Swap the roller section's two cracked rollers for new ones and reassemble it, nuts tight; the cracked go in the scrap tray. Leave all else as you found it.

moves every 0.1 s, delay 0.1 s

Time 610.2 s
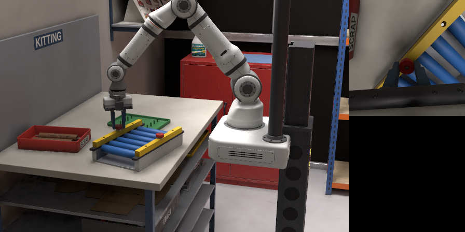C516 R441663757501600500599499516029e506539757

R499501502500563500500
R500501502500563500500
R500501502500559500500
R500500502500539500500
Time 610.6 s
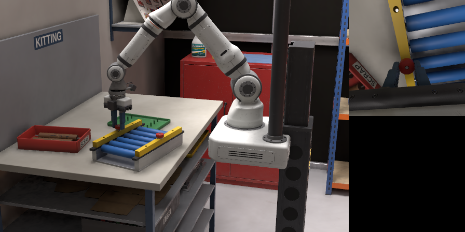C516 R441663757500600500575500434029e506539757

hold
hold
hold
R500500500500500500500
hold
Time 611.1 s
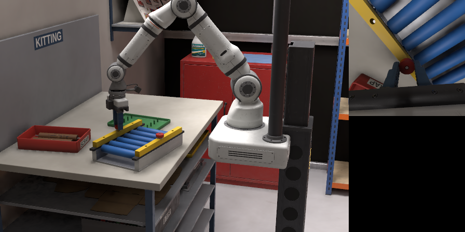C516 R441663758500600500548500413029e506539757

hold
hold
R500500500500499500511
hold
R500500500500500500500
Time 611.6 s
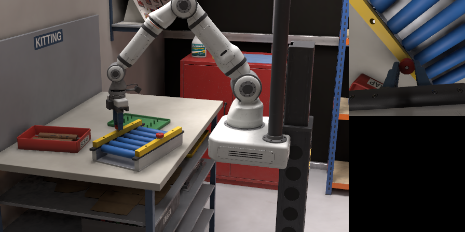C516 R441663758500600500549500413031e506539757

hold
R500500501500491500500
R500500501500469500500
R500500501500448500500
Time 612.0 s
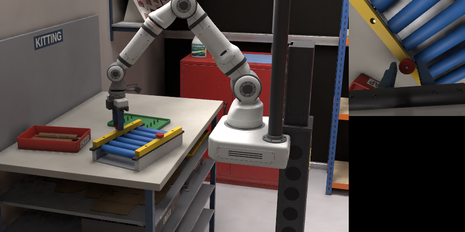C516 R441663758500600500549500413040e506539757

R501500500500439500500
R501500500500437500500
R500500500500437500500
R500500500500437500500
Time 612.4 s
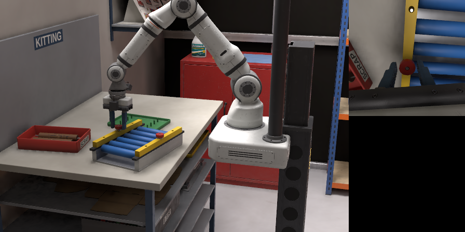C516 R441664758500600500597500475040e506539757

R500500500500437500500
R500500500500437500500
R500499500500437501500
R500500500500437501500
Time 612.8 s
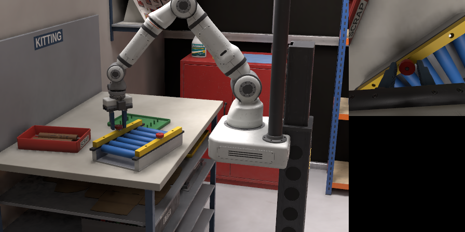C516 R441664758500600500581500558040e506539757

R501499501500437500500
R500500501501437500500
R500500500501437500500
R500500499500437500500
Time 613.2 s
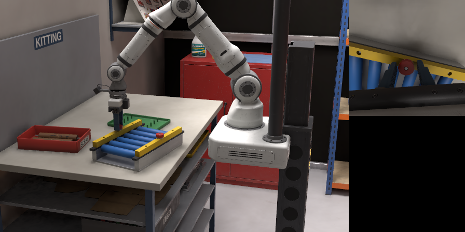C516 R441663758500600500519500598040e506539757

R500499500500437500500
R500500501500437501500
R501500500501437501500
R501500500501437500500
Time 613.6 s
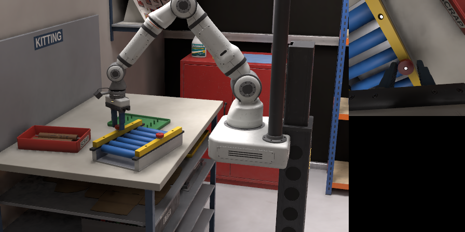C516 R441663758500600500437500577040e506539757

R500499500501437500500
R499500500500437500500
R500500500500437500500
R500500500500437500500
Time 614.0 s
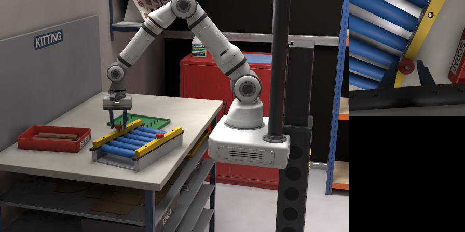C516 R441663758500600500400500490040e506539757

R500500500500437500500
R500500500500446501480
R501500500500469501500
R501499500500489500500
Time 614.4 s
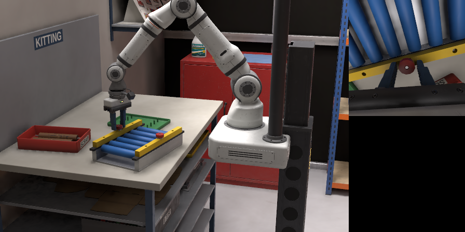C516 R441664758500600500441500420040e506539757

R500499500
hold
hold
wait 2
R500499501500524500500
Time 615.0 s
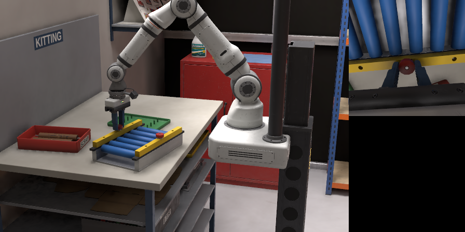C516 R441664758500600500449500414031e506539757

R500499501500549500500
R500499500500563500500
R500499500500563500500
R500499500500563500500
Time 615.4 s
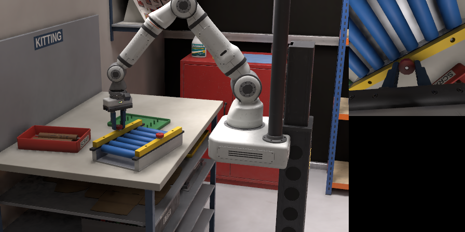C516 R441664758500600500412500452031e506539757

R500499500499563500500
R499499500499563500500
R499499500499563500500
R499499500499563500500
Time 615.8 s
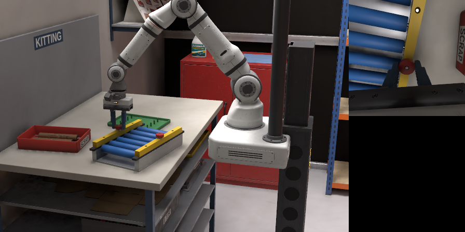C516 R441664758500600500407500536031e506539757

R499499500499563500500
R499499500499563500500
R499499500499563500500
R498499501499563500500
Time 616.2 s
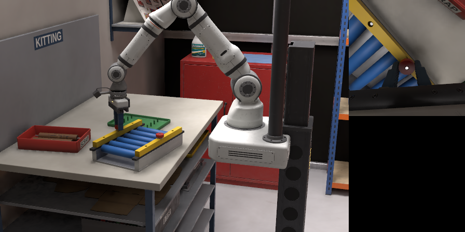C516 R442664758500600501467499595031e506539757

R498499501499563500500
R498499501499563500500
R498499501499563500500
R498499502499563501500
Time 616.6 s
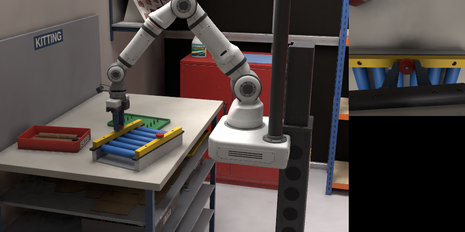C516 R442664758501600501551499586031e506539757

R499499502499564501500
R499499502500564501500
R499499502500563501500
R499499502500563500500
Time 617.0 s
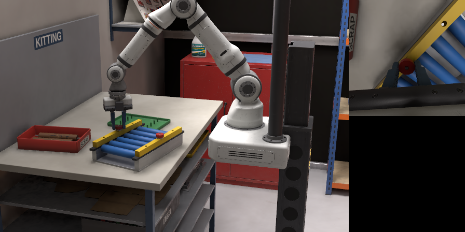C516 R441664757501600500599499515031e506539757

R499499502500563500500
R500499502500563500500
R500499502500559500500
R500499502500539500500
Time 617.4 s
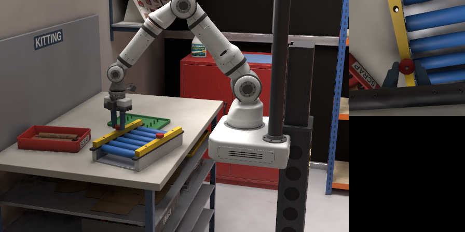C516 R441664757500600500575500434031e506539757

hold
R500499502500503500500
hold
hold
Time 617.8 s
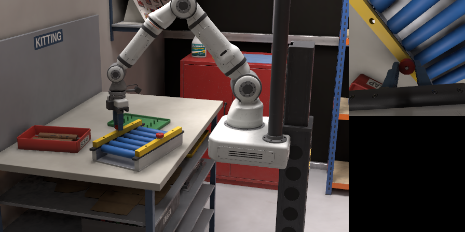C516 R441664758500600500548500413031e506539757

R500500500
hold
hold
hold
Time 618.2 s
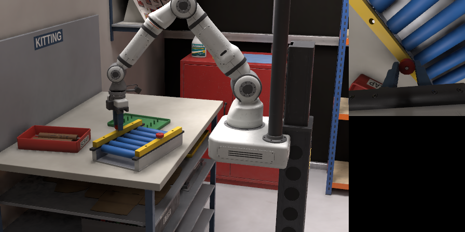C516 R441664758500600500548500412031e506539757

R500500500500500500510
hold
hold
hold
R501499501500490500500
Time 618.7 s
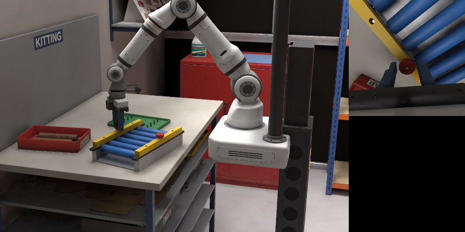C516 R441664758500600500548500412041e506539757

R501499501500468500500
R500499501500448500500
R500500500500439500500
R500500500500437500500
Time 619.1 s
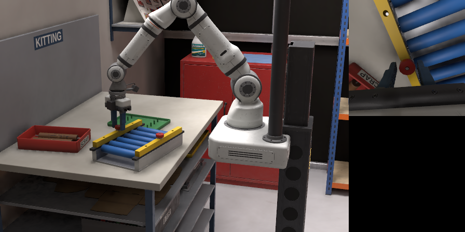C516 R441664758500600500570500429041e506539757

R500500500500437500500
R500500500500437501500
R500500500500437501500
R501500501501437500500
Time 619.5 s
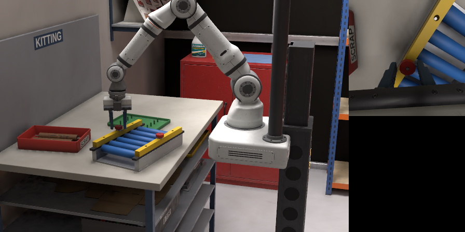C516 R441664758500600500598500518041e506539757

R500499501501437500500
R500500500500437500500
R500500500500437500500
R500500500500437500500
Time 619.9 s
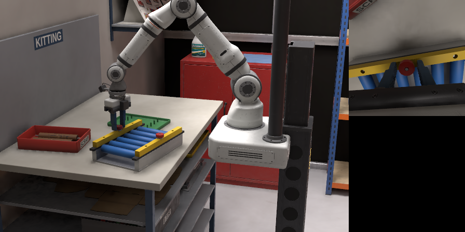C516 R441664758500600500549500587041e506539757

R500499500500437500500
R500499500500437501500
R501500500500437501500
R501500500501437501500
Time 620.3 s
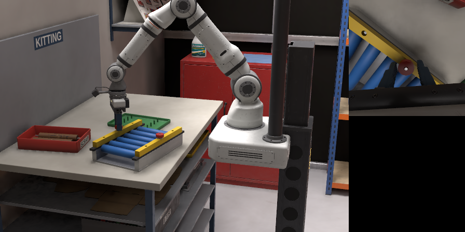C516 R441664758500600500465500594041e506539757

R500500500501437500500
R500500500501437500500
R500500500500437500500
R500500500500437500500
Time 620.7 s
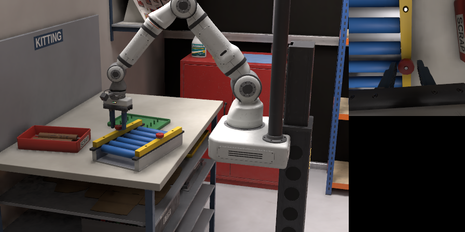C516 R441664758500600500406500533041e506539757

R500499500500437500500
R500500500500437501500
R500500500500437501500
R500500500500447501479
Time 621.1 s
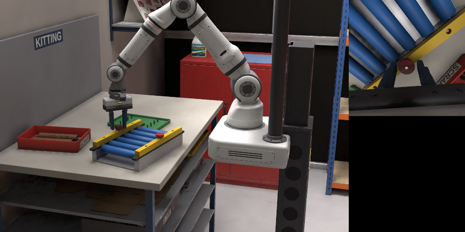C516 R441664758500600500414500449041e506539757

R500499500501469500500
R500499500500489500500
hold
hold
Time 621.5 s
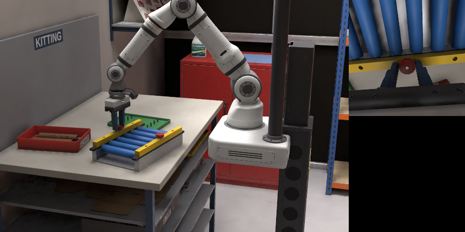C516 R441664758500600500449500414032e506539757

hold
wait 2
R501500500500523500500
R501500500500546500500
R501500500500559500500
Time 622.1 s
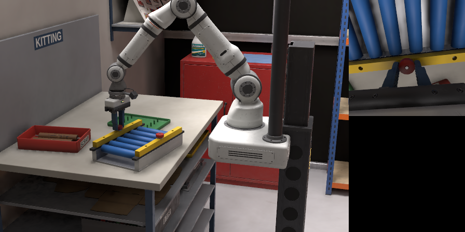C516 R441664758500600500441500419031e506539757

R500500500500560500500
R500500500499560500500
R500500500499560500500
R500500500499560500500
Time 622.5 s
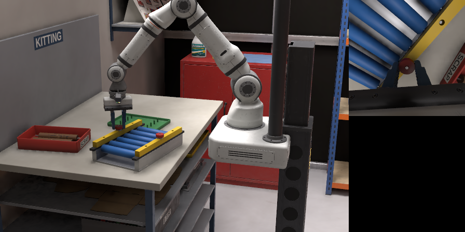C516 R441664758500600500401500489031e506539757

R499500500500561500500
R499500500500561500500
R499500500499560500500
R498500500499560500500
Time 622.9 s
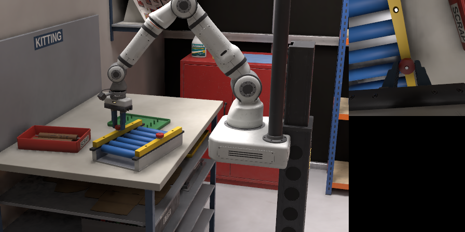C516 R442664758500600500425500566031e506539757

R498500500499560500500
R498500500499560500500
R498500501499560500500
R498500501499560500500
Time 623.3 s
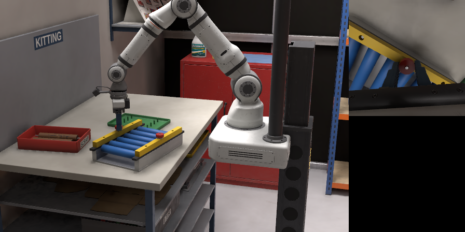C516 R442664758500600501488499599030e506539757

R498500501499560500500
R498500502499561500500
R498500502499561500500
R498500502500560501500
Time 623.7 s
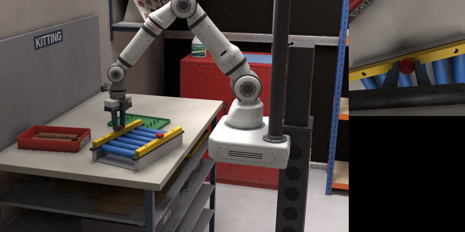C516 R442664757501600500573499569030e506539757

R499500502500558501500
R499500502500549501500
R499500502500540500500
R500500502500534500500
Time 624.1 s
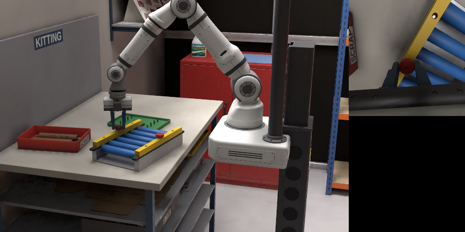C516 R441664758500600500600500498030e506539757

R499500500500532500500
R499500500500532500500
R499500500500530500500
R499500500500520500500
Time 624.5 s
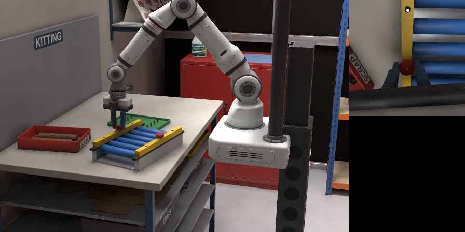C516 R441664758500600500589500454029e506539757

hold
hold
hold
R499500500500501500515
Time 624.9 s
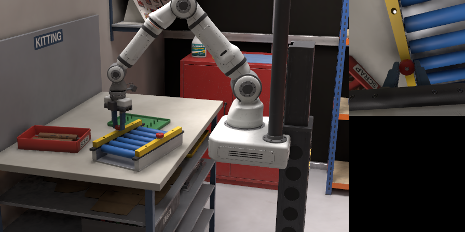C516 R442664758501600500580500440029e506539757

hold
hold
R500500500
hold
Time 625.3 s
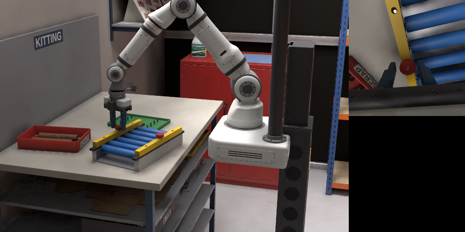C516 R441664758501600500579500439044e506539757

hold
R500495500
R500485500
R502473500
R504464500
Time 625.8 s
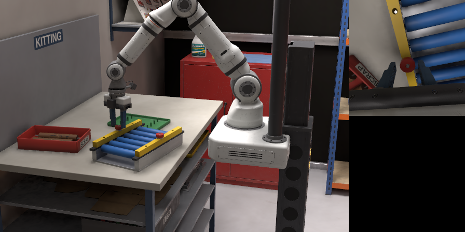C516 R441660758501600500579500439044e507538757

R511460500500500500526
R520459500
R531460499
R539460499
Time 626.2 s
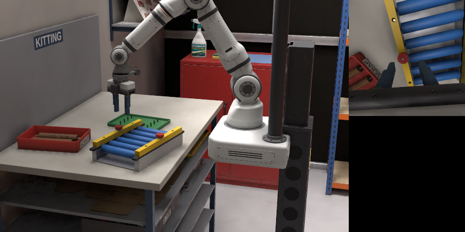C516 R445647758500600500579500439047e518531757

R542461499
R542463500
R535469500
R526477500
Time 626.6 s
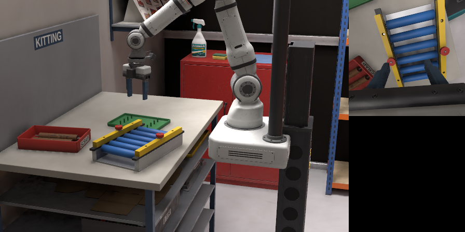C516 R463630758500600500579500439070e539522756

R515487499
R507495500
R502499500
hold
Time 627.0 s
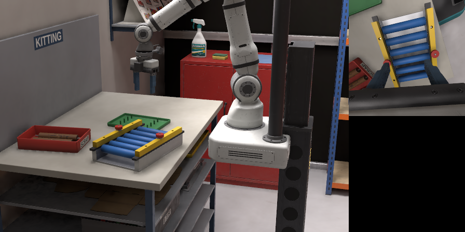C516 R469625758500600500579500439070e548520756

hold
hold
hold
hold
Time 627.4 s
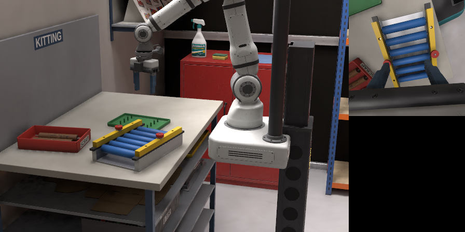C516 R469625758501600500579500439070e548520756

hold
hold
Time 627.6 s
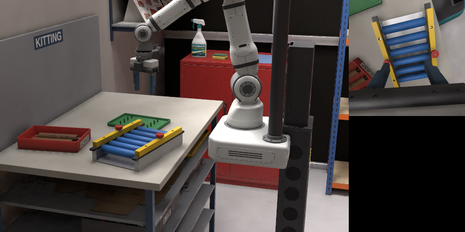C516 R469625758501600500579500439070e548520756

hold
hold
hold
hold
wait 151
done
